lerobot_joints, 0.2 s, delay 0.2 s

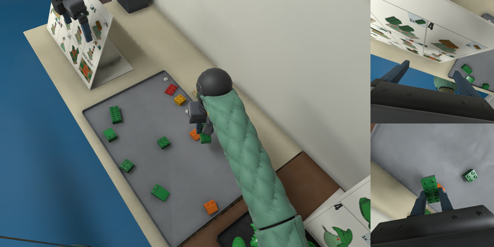R joints 65 30 -71 102 -110 100 15, 757 -46 877, 0 0 -100, -77 63 0, 30. L joints 67 73 -63 114 85 -97 39, 671 466 996, 0 0 -100, 0 -100 0, 110. Torso joints 664. Camera 383 -284 1594, 41 35 -84, 71 -70 5
{"right_j1.pos": 65.2, "right_j2.pos": 30.3, "right_j3.pos": -71.0, "right_j4.pos": 101.5, "right_j5.pos": -110.1, "right_j6.pos": 99.5, "right_j7.pos": 15.2, "right_grip.pos": 28, "left_j1.pos": 67.2, "left_j2.pos": 72.7, "left_j3.pos": -63.5, "left_j4.pos": 113.9, "left_j5.pos": 85.5, "left_j6.pos": -96.7, "left_j7.pos": 39.4, "left_grip.pos": 100, "t1.pos": 664.2}

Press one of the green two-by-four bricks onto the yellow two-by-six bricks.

{"right_j1.pos": 70.3, "right_j2.pos": 22.8, "right_j3.pos": -72.8, "right_j4.pos": 86.4, "right_j5.pos": -109.1, "right_j6.pos": 97.1, "right_j7.pos": -7.3, "right_grip.pos": 0, "left_j1.pos": 67.2, "left_j2.pos": 72.7, "left_j3.pos": -63.5, "left_j4.pos": 114.0, "left_j5.pos": 85.5, "left_j6.pos": -96.7, "left_j7.pos": 39.4, "left_grip.pos": 100, "t1.pos": 664.2}
